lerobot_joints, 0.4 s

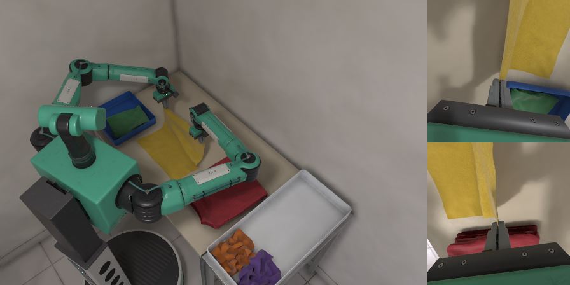R joints 83 33 -92 99 -97 85 -6, 587 -121 163, 0 0 -100, 95 -31 0, 2. L joints 93 29 -107 79 -84 75 121, 684 173 161, 0 0 -100, -95 31 0, 2. Torso joints 710. Base. Camera -297 -754 1543, 52 33 -79, 53 -85 0
{"right_j1.pos": 82.8, "right_j2.pos": 32.8, "right_j3.pos": -91.7, "right_j4.pos": 98.6, "right_j5.pos": -97.1, "right_j6.pos": 85.3, "right_j7.pos": -5.9, "right_grip.pos": 2, "left_j1.pos": 93.4, "left_j2.pos": 29.3, "left_j3.pos": -107.3, "left_j4.pos": 79.2, "left_j5.pos": -84.0, "left_j6.pos": 75.1, "left_j7.pos": 120.8, "left_grip.pos": 2, "t1.pos": 710.4, "forward.pos": 0.0, "left.pos": 0.0, "turn_left.pos": 0.0}

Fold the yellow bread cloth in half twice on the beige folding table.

{"right_j1.pos": 81.8, "right_j2.pos": 31.6, "right_j3.pos": -91.7, "right_j4.pos": 90.6, "right_j5.pos": -97.5, "right_j6.pos": 83.9, "right_j7.pos": -12.5, "right_grip.pos": 4, "left_j1.pos": 90.7, "left_j2.pos": 23.3, "left_j3.pos": -106.4, "left_j4.pos": 67.8, "left_j5.pos": -83.3, "left_j6.pos": 75.0, "left_j7.pos": 115.8, "left_grip.pos": 0, "t1.pos": 710.4, "forward.pos": 0.0, "left.pos": 0.0, "turn_left.pos": 0.0}
